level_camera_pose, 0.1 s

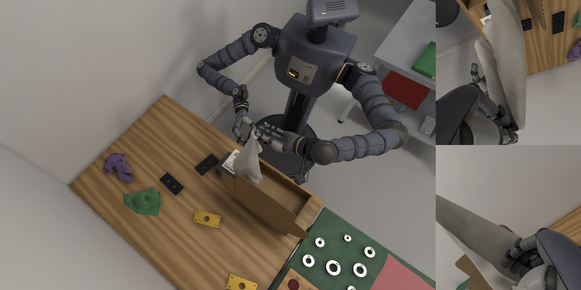R 91 1046 546, 63 8 -77, -77 0 -64, 30, tips 15 25 124, 21 69 125, 4 70 125, -13 70 122, -28 72 109. L 92 861 461, -89 -13 44, -1 -95 -30, 0, tips 13 -45 125, 21 -52 126, 3 -49 126, -12 -47 122, -28 -48 109. Base. Camera 1386, -4 89 44, 100 5 0
R523762387563508423423500436030t500500500i500500500m500500500r500500500l500500500 L523715365411487544499405470000t500500500i500500500m500500500r500500500l500500500 B500500500

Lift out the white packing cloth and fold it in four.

R523762386563508423423500436029t501500500 Lt505473488i498519492m502507496r500499500
